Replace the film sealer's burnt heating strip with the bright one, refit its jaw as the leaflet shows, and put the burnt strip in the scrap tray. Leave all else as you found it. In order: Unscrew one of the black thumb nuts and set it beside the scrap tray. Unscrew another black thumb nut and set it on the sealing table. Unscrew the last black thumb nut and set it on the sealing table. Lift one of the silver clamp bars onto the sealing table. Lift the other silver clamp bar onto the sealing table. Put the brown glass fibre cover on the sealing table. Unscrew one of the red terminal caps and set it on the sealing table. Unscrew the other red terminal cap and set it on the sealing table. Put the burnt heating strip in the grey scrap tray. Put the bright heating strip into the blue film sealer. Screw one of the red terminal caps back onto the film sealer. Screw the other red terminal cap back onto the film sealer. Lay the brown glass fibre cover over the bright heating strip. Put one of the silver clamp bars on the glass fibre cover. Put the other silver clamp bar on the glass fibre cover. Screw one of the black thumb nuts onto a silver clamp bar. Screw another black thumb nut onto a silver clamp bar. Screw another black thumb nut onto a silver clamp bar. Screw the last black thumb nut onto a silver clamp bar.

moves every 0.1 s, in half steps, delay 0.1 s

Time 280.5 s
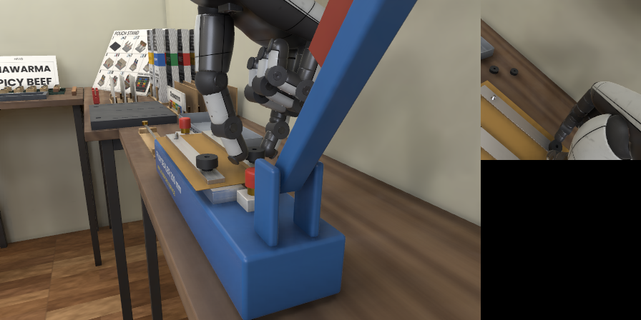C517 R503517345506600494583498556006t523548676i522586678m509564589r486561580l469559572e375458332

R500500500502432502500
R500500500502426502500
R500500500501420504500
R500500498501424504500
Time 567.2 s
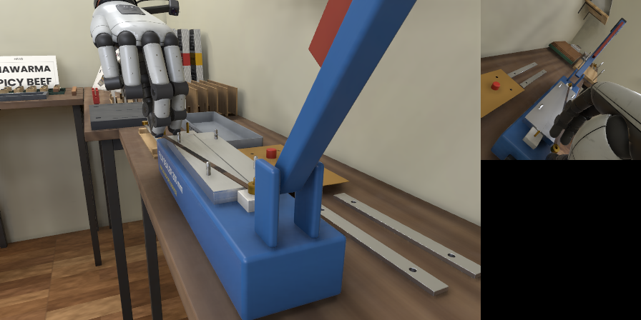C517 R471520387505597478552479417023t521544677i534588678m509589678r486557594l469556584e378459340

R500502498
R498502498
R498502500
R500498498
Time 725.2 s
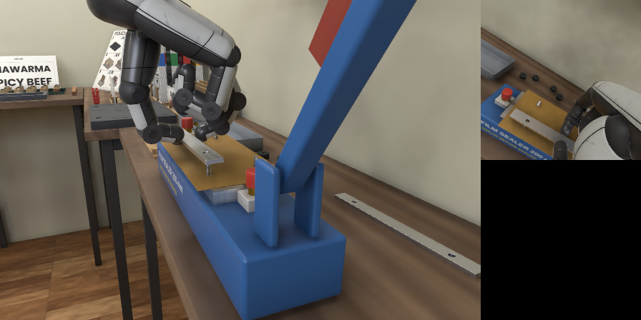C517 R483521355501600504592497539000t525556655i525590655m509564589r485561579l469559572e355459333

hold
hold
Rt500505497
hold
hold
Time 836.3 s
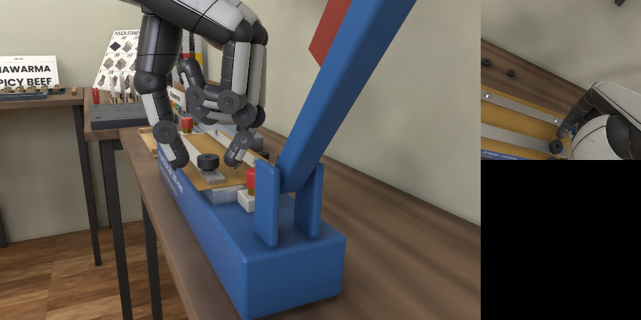C517 R491517340502600492599499515018t521539677i521594678m509561606r486557594l470556584e357459333

R500498498502444498500
R500498498502444500500
R500498498502440500500
R500500500502436500500
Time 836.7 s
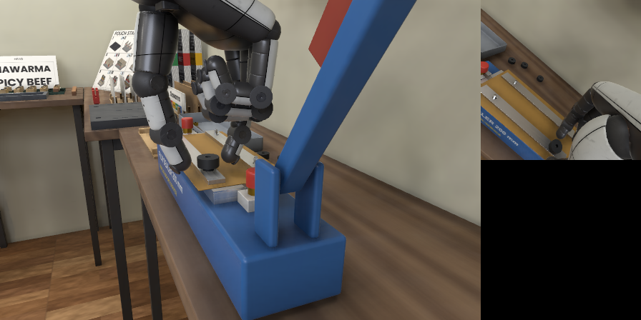C517 R491517339506600494584499554018t521539677i521594678m509561606r486557594l470556584e364458334

R500500500502430502500
R502500500502424502500
R502500500502420502500
R500500500501416504500
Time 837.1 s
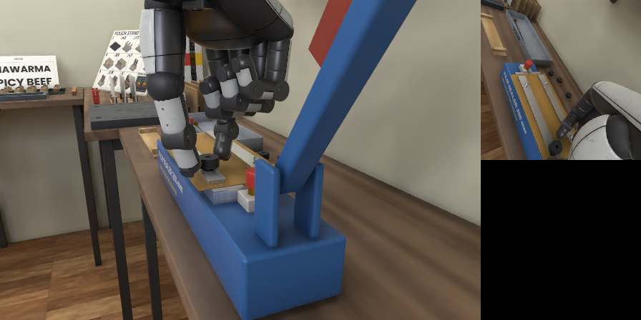C517 R491517338509600497544498590018t521539677i521594678m509561606r486557594l470556584e379458331

R500500500501414504500
R502500500501426504500
R502500500501442506500
R500500502501468506500
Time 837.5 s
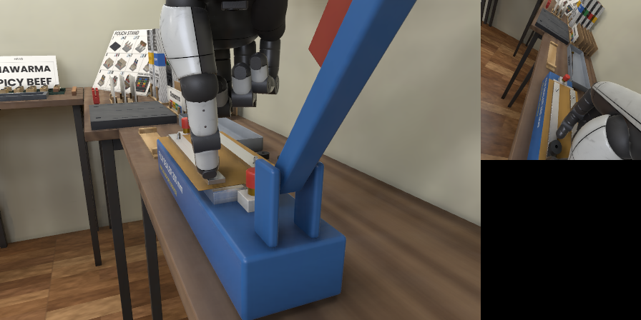C517 R491517337509600502487499599018t521539677i521594678m509561606r486557594l470556584e398462327

R500500502501488504500
hold
R498500500
Rt500502500i500498500
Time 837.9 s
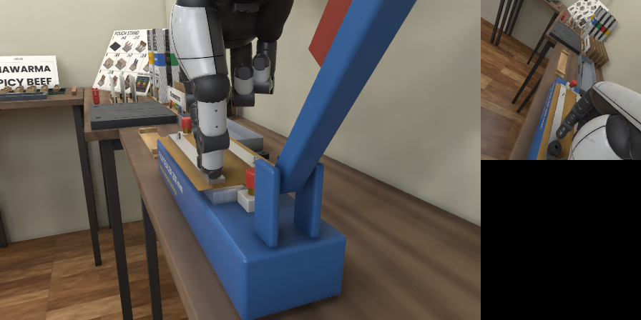C517 R492517337507600504478498597018t521539677i521594678m509561606r486557594l470556584e404464326

Rt500505500i500495500
Rt500505500i500494500
Rt500505500i501494500
Rt500504500i501494500
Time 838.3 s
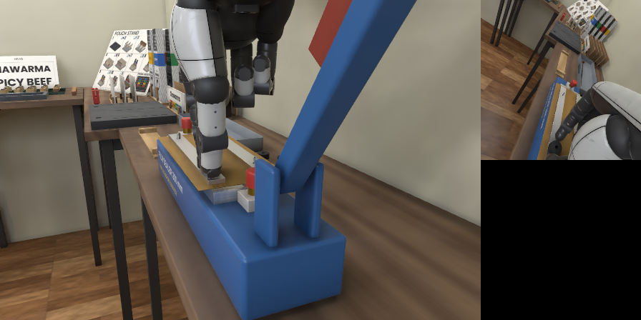C517 R492517337507600504478498597011t521543677i522589678m509562606r486557594l470556584e404464326

Rt500504500i501494500
Rt500501499i500498499
R498500500500506500500t501507498i501492497m500500497r500500498l500500498
R498500500500516500500t501513496i502487495m500499495r500500496l501500496
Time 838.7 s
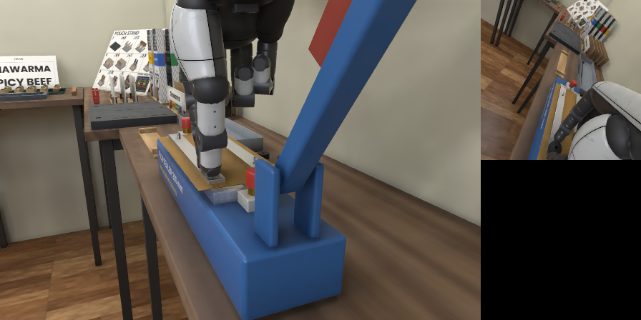C517 R492517337507600504478498598007t521545677i522586678m509562606r486557594l470556584e404464326

R496500497500526500500t501516495i502484495r500500496
R498498498500536498500i502485495m500500495r500500496l501501496
R498498498500542498500m500500495r500500496l501501496
R498500498498542498500t503514496m500500496r500501496
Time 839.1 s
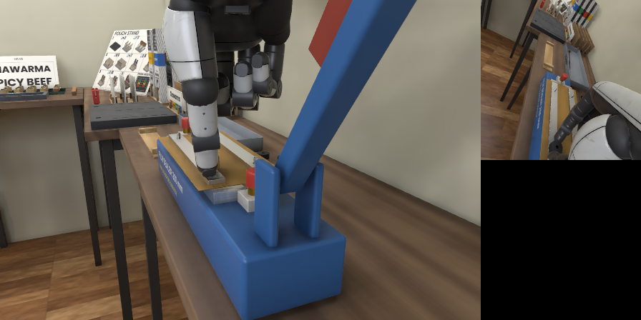C517 R491517337506600502500498600005t520547676i522585678m509562599r486557588l470556579e399462327

R498498498498542498500m500500496r500501496l500501497
R498498498500542498500m500500496r500501496l500501497
R498498498500542498500m500500496r500501496l500501497
R498498500498542498500m500500496r499501497l500501497
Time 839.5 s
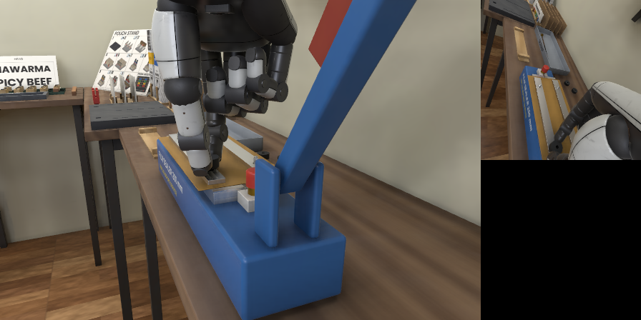C517 R491517338506600500531498595005t521547676i522585678m509562594r486558583l470558575e389459328

R498498500498542498500
R496498497499542496500m500501497r499502498l499501499
R496500497499544496500
R498500498498542498500m500502499r500502499
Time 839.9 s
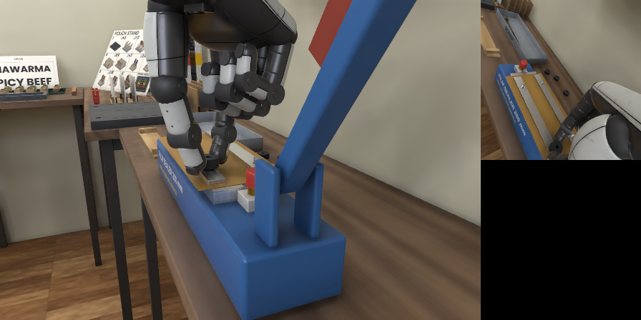C517 R491517339506600497559498581005t521547676i522585678m510562590r486559580l469559572e378458331

R498498498500542498500
R498500498498542498500
R498500500498542498500
R498498500498542498500
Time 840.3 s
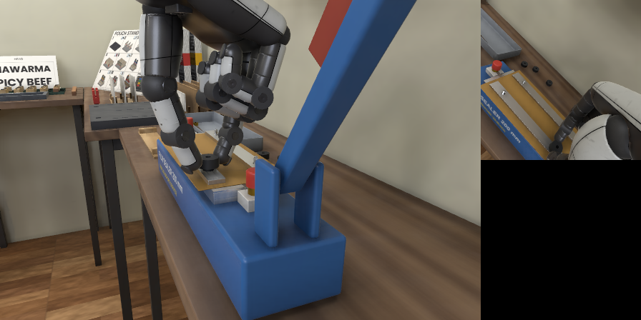C517 R491517339505600496581498559006t520547676i522585678m510564589r486561580l468559572e369458333

R498498500498542498500
R498498500498542500500
R498498500498542500500
R498498500498542498500t505514496
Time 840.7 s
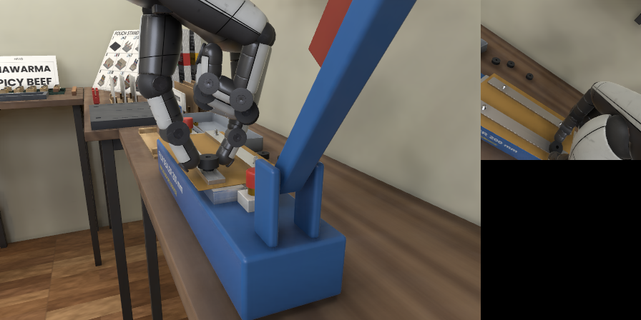C517 R491517340503600494595499531006t519547676i522585678m510564589r486561580l468559572e361458334

R498498498498542498500
R498498498498542500500t507514496
R498500500498542500500
R498498502498542500500
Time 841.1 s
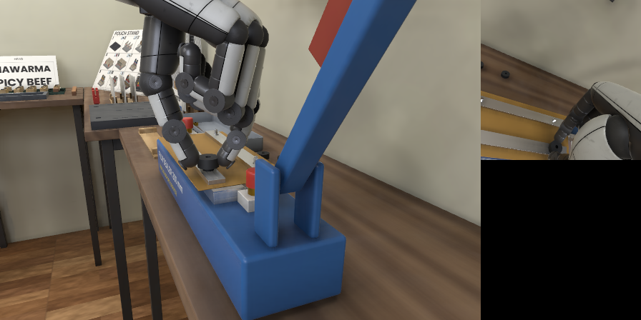C517 R492517340502600493600498500005t519547676i522584678m510564589r486561580l468559572e357459332

R498498502498542500500
R498498500498542500500
R498498500500542502500
R498498500500542502500
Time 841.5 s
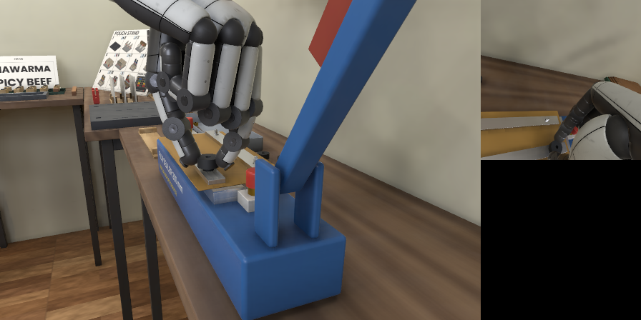C517 R492517341500600493596498473005t519548675i523584678m510564589r486561580l468559572e357459331

R498498502498542502500t508513497
R498500502498542502500
R498500500498542502500
R498500500500542502500
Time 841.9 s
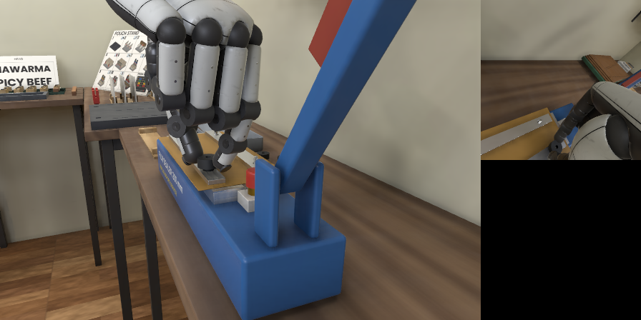C517 R493517341498600493581498441005t520548676i523585678m510564589r486561580l468559572e361458330

R498500502500542502500
R498500502500542502500
R498500502500542502500
R498500502500542502500
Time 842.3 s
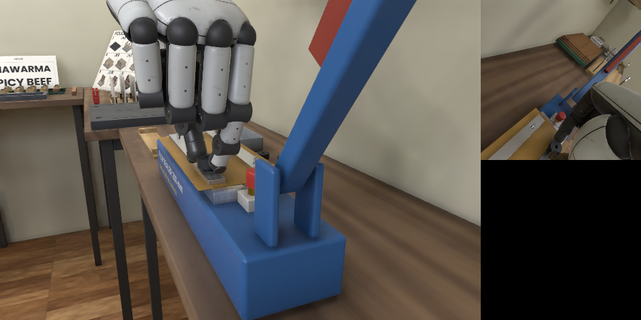C517 R493517341496600495559498419005t520548676i523585678m510564589r486561580l468559572e369458332

R500500502500544502500
R500498502500542502500
R498500502500536502500t508514496
R498500502500526502500
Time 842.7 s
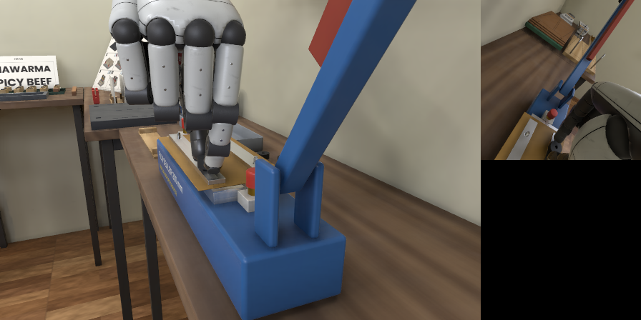C517 R494517340495600496532498405005t519548676i523585678m510564589r486561580l468559572e378458335

R498500502500516502500
hold
R498498500500496500500
hold
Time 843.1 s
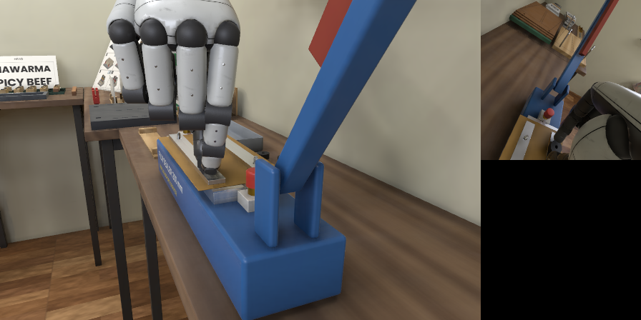C517 R494517340494600497523498403005t520548676i523585678m510564589r486561580l468559572e382458336

hold
R498498500500502500500t509514496i501486496
hold
Rt506509498i501491498
Rt501502500i501498500
Rt500499500i501501500
Rt500499500i500501499
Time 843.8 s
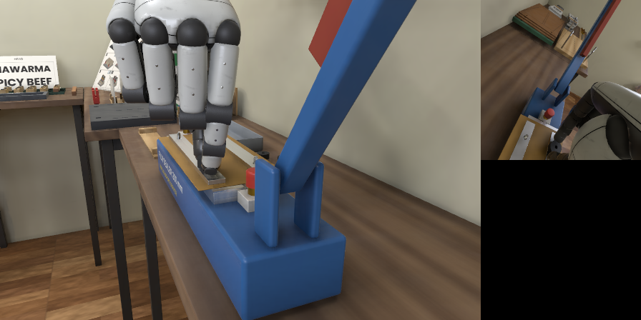C517 R494517340494600497525498403006t520547676i523585678m510564589r486561580l468559572e381458336

R500500500t500498500i499502499
Rt500497500i499502500
Rt501493500i499507500m500498504r500499502l501498503
Ri499507500m500497506r500495505l501497504
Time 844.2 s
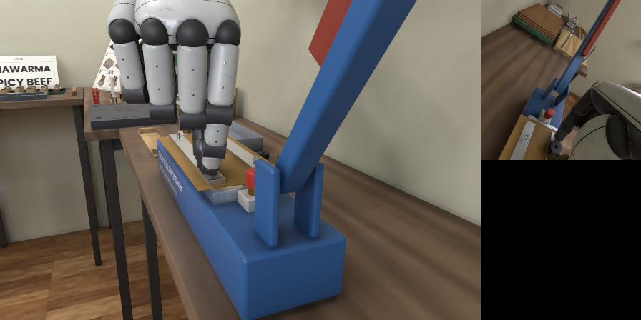C517 R494517340494600497525498403010t519545676i522588678m510564589r486561580l468559572e382458336

Rt501496500m499499510r500498508l502496505
Rt501498500m499500508r500499505l501499507
Rm499500506r500500504
Rm500499504r500500503l500501504
